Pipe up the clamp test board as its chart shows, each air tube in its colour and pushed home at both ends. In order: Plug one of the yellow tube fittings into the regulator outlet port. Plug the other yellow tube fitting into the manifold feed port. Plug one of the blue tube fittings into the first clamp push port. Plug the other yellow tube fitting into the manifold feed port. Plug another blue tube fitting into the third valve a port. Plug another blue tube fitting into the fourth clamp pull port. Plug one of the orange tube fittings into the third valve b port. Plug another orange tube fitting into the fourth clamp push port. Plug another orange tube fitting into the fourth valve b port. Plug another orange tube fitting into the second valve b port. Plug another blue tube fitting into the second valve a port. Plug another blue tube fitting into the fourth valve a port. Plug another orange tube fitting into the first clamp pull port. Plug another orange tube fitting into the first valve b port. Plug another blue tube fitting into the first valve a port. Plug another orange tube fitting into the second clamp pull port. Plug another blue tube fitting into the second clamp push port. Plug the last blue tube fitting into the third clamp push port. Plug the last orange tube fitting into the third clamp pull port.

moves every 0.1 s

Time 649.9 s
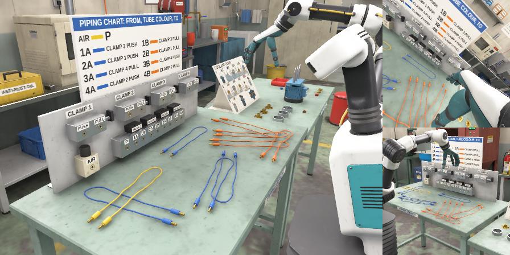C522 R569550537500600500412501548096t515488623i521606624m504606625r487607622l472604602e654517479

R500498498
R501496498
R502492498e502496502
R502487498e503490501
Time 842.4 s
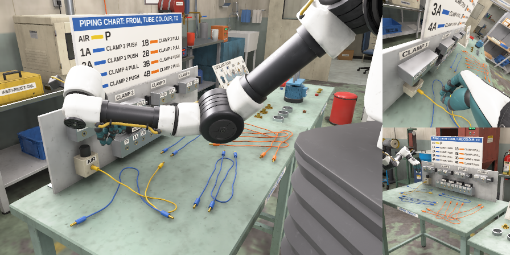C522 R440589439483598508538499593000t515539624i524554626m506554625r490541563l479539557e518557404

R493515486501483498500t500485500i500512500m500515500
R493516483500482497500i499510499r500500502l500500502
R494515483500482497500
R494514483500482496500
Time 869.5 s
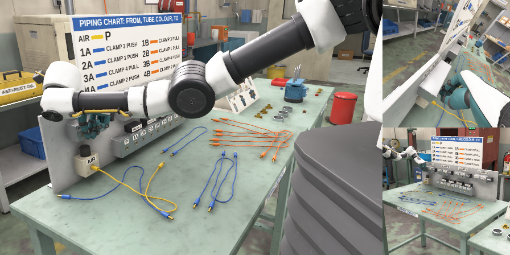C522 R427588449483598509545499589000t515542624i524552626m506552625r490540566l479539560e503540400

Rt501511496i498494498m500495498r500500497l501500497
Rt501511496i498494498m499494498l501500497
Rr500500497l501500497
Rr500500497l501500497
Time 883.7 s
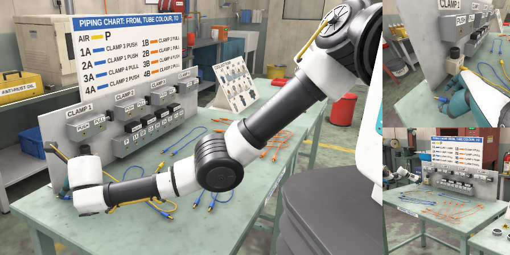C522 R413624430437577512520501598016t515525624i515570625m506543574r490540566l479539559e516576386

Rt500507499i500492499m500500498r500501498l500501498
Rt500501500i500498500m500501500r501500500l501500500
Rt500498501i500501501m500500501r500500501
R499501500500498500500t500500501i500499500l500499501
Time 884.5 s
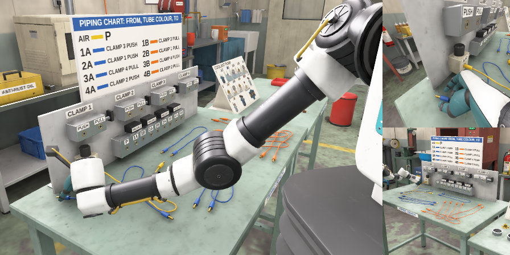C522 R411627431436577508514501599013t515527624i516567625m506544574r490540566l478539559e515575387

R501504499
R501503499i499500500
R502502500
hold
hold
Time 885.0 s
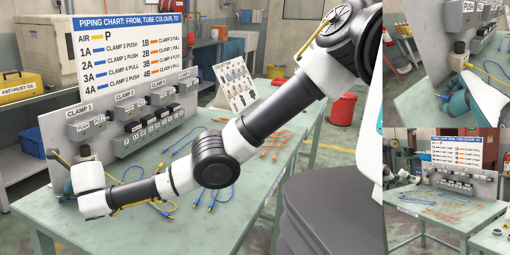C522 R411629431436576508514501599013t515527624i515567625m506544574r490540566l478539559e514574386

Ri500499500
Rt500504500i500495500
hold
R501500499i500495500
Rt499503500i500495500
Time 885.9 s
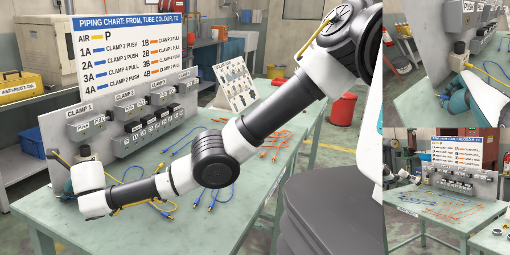C522 R411629431436576508514501599002t516533624i516558626m506544574r490540566l478539559e514574386

Rt499500500i500497499
Rt500504499i501494498m500500499r500500499
Rt500509497i502490496m500500497r500500497l501501498
Rt500511496i502488495
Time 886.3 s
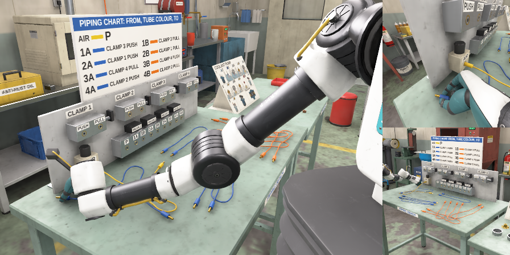C522 R411629431436576508514501599001t516534624i517556626m506544572r490540564l479539558e514574386

Rm500500497r500500497l501501497
Rt500511497m500500497r500500497
Ri502489496m500500497l500500498
Rm500500497r500500497l500500498
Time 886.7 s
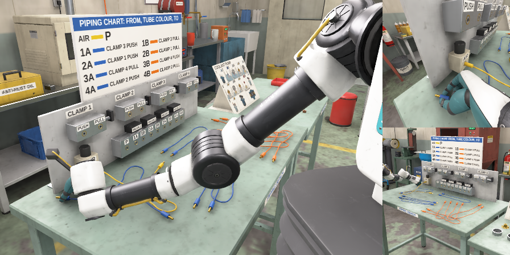C522 R411629431436576508514501599000t516534624i516555625m507544569r490540561l479540555e514574386

hold
Rm500500497r500501497l500501498
R502499499
R502498500m500500497r500501498l500501498
R502497500
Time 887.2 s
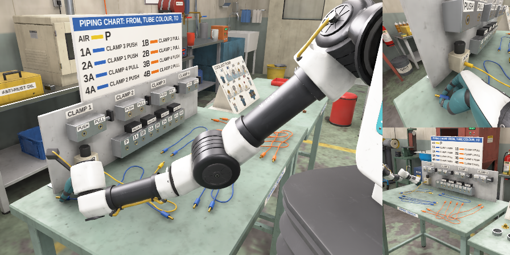C522 R411629431436577508514501599001t516534624i517555625m507544565r490541558l478541552e514574386

R502496500m500501498r500501498l500501498
R501496499t500508498i501492498m500501498
R500495499t500505499i500495499m500501500r499501500l501500500
R501494499m500500502r499500502l501499501
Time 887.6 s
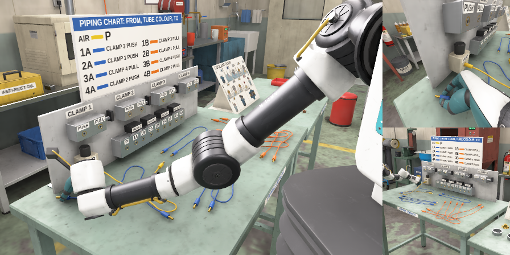C522 R411628431436577508514501599002t515534624i516556626m507545564r490542557l479542551e514574386

R501493499t501506498l500499502
R502493500m500499502r500500502l500499502
R502492499
hold
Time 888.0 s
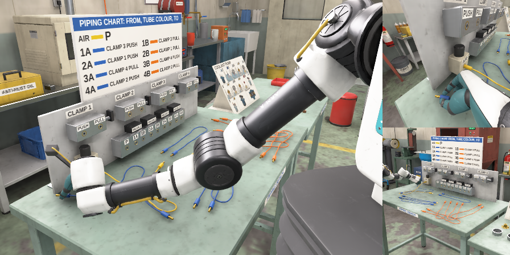C522 R411626431436577508514501599001t515534624i516556626m507544566r490542559l478541554e516575387

R501496499
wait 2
R502497499
R506492496501502500500
R512486494501505500500
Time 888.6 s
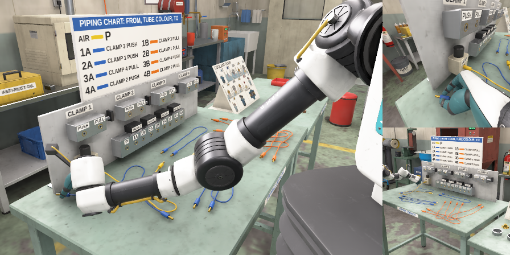C522 R412625430436577509515500599001t515534624i516556626m507544566r490542559l478540554e516576387

R520480494500507500500
R525476498500508500500t502506499m500500501
R527474504500509500500t502507498i501493497
R526474510500509500500t502508498i502492497m500501499r500500499l500501499
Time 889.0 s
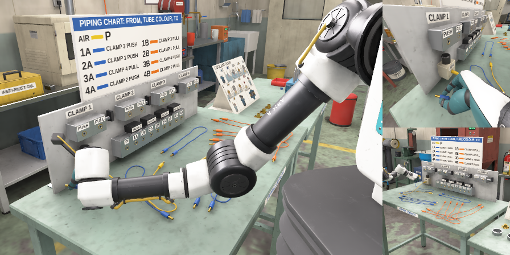C522 R421617430438577516525501597001t516534624i516556626m507544567r490542559l478540554e524581388

R524475515500508500500t501509497i501491497m500501498r500501498l500501498
R522476519500507500500t501511497i501490497m500500497
R520475521500506500500i501489496m500500498r500501498
R518475523500506500500i502489496m500500498l500500499
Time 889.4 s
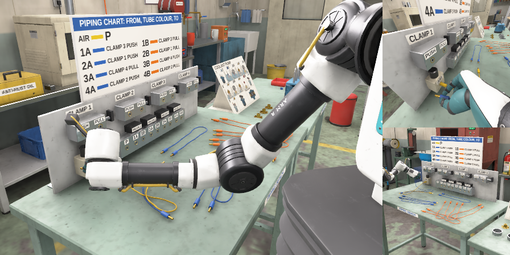C522 R430607438439576522535501594000t516535624i516555626m507545564r490543557l478541552e529582395

R516476524500506500500t501507498i501492498
R513476525500506500500t501505499i501496499m499500500l501500500
R512477525500505500500m500500502r500499501l501500501
R512477526500505500500r500499502l501499502
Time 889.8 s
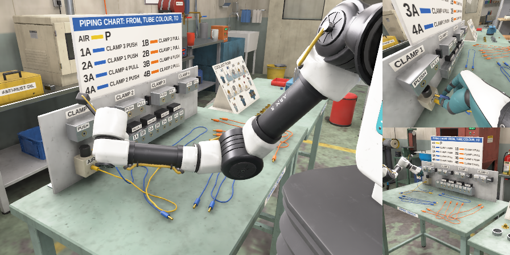C522 R435598448441576526542501591001t516534624i516556626m506545564r490543557l479541551e531579405

R513476527500505499500m500499503r500499502
R514474527500505499500t499504499i501494498
R515475526500505500500t499503499i501495499
R515475525500505500500t498502501i499499501m500500508r500498507l500499507
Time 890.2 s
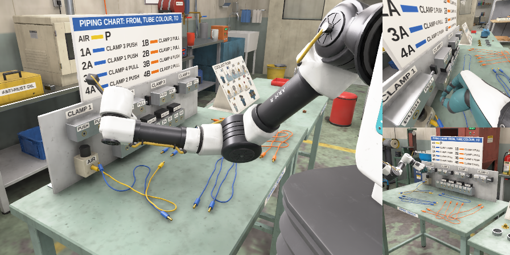C522 R441589460444577530549501587000t516538624i517551625m506544567r490542559l479540553e532574415

R516475524501505500500
R515475522501505500500t499503500m500500506r500499506l500499505
R513477521500505500500t500502500
R510480519500504500500t500506498i501493498m500500499r500501500l500500499
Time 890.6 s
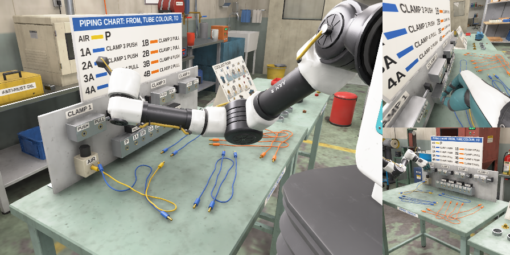C522 R446580470446577535555501584000t515539625i516552626m506544574r490540566l479539559e535568426

R508484515500503500500t501510496i502489496m500500497r500500497l500500497
R504488512500503500500t501512495i502487495r500500497l501500497
R494493511t501512496m500500497r500500497l501501497
R484498512m500500497r500500497l501501498
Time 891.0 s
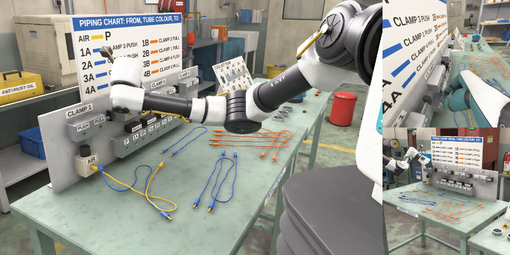C522 R447575476447577536558501582000t515540624i517550625m506544571r490540563l479539556e534563429

R481501511m500500497r500500497l500500498
R482501509m500500497r500500497l500500498
R486500507m500500497r500500497l500500498
R491500504m500500497r500501497l500501498
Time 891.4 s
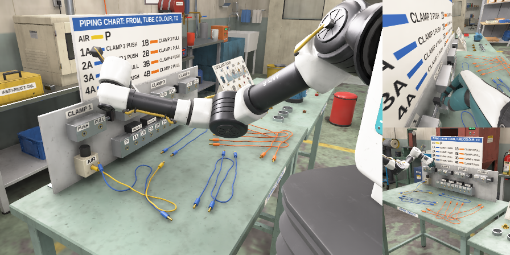C522 R440576480447577536558501582000t515540624i517550625m506544567r490540559l479540554e525563424

R496499502m500500497l500501498
Rm500500497r500501498
Rm500501498r500501499l500501499
Rl500501499
Rm500501499r499501499
